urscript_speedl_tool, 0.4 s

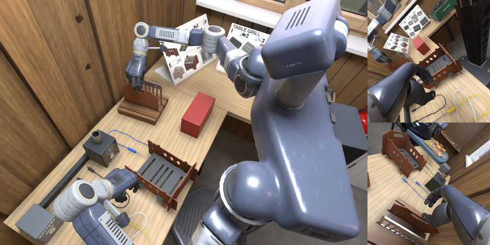R -150 726 759, 0 100 -1, -28 0 -96, 22, tips 15 29 125, 24 65 125, 7 66 125, -10 40 66, -21 39 59. L -122 702 235, 0 100 0, -54 0 -84, 22, tips 15 -28 124, 24 -66 125, 6 -65 125, -10 -40 66, -22 -39 59. Base. Camera 1793, 6 80 60, 100 -8 0

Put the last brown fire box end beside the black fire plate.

speedl(in_tool([-0.038, -0.041, 0.001, 0.00, 0.00, 0.11]), a=5) # right
rq_move(197) # right
set_thumb([0.000, 0.000, 0.000]) # right
set_index([0.000, 0.000, 0.000]) # right
set_middle([0.000, 0.000, 0.000]) # right
set_ring([0.000, 0.000, 0.000]) # right
set_little([0.000, 0.000, 0.000]) # right
speedl(in_tool([0.000, -0.001, 0.000, 0.00, 0.00, 0.00]), a=5) # left
rq_move(197) # left
set_thumb([0.000, 0.000, 0.000]) # left
set_index([0.000, 0.000, 0.000]) # left
set_middle([0.000, 0.000, 0.000]) # left
set_ring([0.000, 0.000, 0.000]) # left
set_little([0.000, 0.000, 0.000]) # left
set_base([0.000, 0.000, 0.000])
